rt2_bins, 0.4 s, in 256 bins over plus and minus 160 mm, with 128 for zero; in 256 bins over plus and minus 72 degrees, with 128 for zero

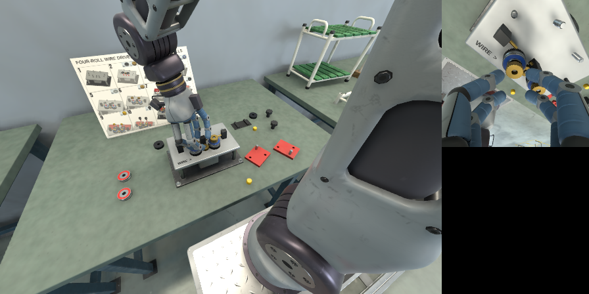R 618 93 139, -18 -21 -96, 75 -66 0, 29, tips 18 -23 146, 18 23 147, -18 22 147, -18 -23 146. Base. Head -24 48. Camera 316 158 443, 61 -27 -74, -41 -91 0

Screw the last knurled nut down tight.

0 138 127 128 128 128 218 197 128 128 128 128 128 128 128 128 128 128 128 128 128 128 128 128 128
